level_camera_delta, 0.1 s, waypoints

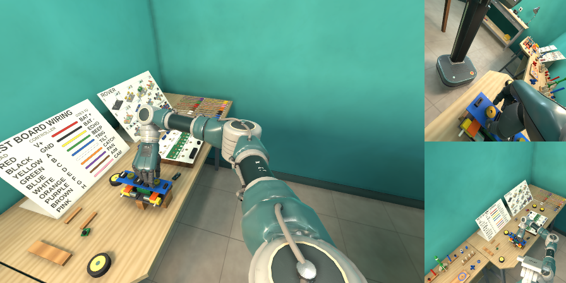R -200 498 441, -1 100 0, -10 0 -100, 19, tips 15 23 124, 15 71 126, 6 43 74, -10 40 66, -22 39 59. Base. Head -53 37. Camera 1382, 0 60 80, 100 0 0

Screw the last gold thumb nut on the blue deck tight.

R500502500500456498500t500500500i500500500m500500500r500500500l500500500 B500500500 E501500
